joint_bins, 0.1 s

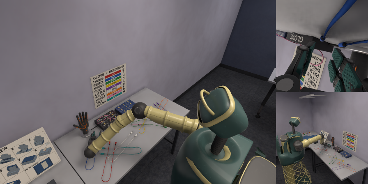R joints 96 -19 41 65 -119 -95 -44, 873 157 48, 69 -66 -30, 69 73 -1, 42. Torso joints 655. Base. Camera -9 565 1152, 58 -58 -58, -70 -72 3

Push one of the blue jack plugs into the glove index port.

127 129 128 128 127 129 128 96 127 128 128 128
